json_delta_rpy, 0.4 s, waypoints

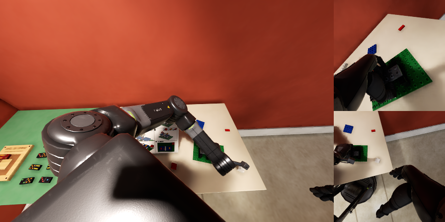R 331 -330 298, -57 29 -77, 82 8 -57, 96, tips 15 -12 123, 21 106 124, 4 106 125, -13 107 122, -28 104 102. L 381 -26 33, 1 -1 -100, -88 -48 0, 14, tips 16 -26 105, 18 -66 105, 7 -46 63, -10 -43 56, -22 -42 51. Base. Head 40 52. Camera 47 45 722, 47 40 -79, 64 -77 0

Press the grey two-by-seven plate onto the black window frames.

{"right": {"position": {"x": 1.1, "y": 0.4, "z": -0.2}, "rotation": {"roll": 0.0, "pitch": -0.3, "yaw": 0.1}}, "left": {"position": {"x": -1.3, "y": 1.5, "z": -8.0}, "rotation": {"roll": 0.2, "pitch": 0.4, "yaw": -0.1}, "grip": 0.01, "thumb": {"thumb_x": 1.5, "thumb_y": -15.8, "thumb_z": -5.2}, "index": {"index_x": 2.6, "index_y": 16.8, "index_z": -4.9}, "middle": {"middle_x": 0.0, "middle_y": 1.0, "middle_z": -0.1}, "ring": {"ring_x": -0.3, "ring_y": 0.6, "ring_z": 0.3}, "little": {"little_x": 0.5, "little_y": 0.4, "little_z": 0.3}}, "base": {"forward": 0.1, "left": -0.1, "turn_left": 0.0}}
